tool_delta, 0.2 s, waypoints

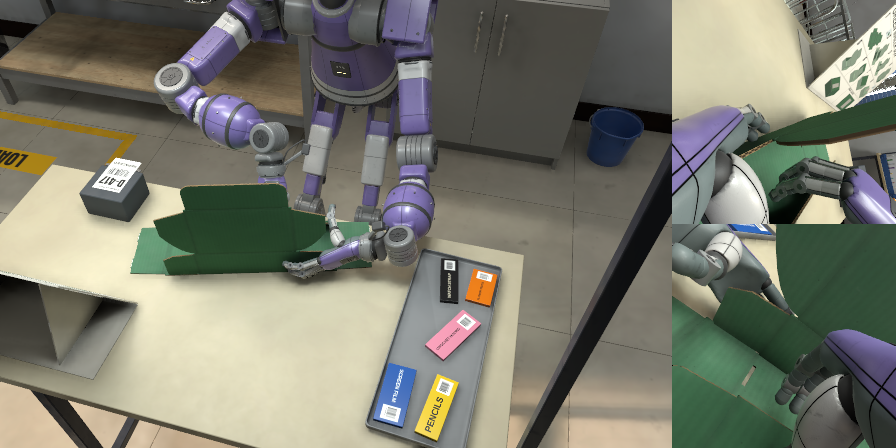R -146 1068 955, 0 100 2, 4 2 -100, 41, tips 14 18 124, 21 74 125, 4 74 125, -12 75 121. L -88 1033 911, -72 -5 69, 63 -46 63, 96, tips 15 36 106, 21 -129 107, 4 -130 108, -12 -132 104. Base. Camera 1916, -1 74 67, 100 2 0

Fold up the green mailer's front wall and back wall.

R502509507497500502487t502507499i500500500m500500500r500500500 L499500501499500499500t500500500i500500500m499501501r499502502 B500500500
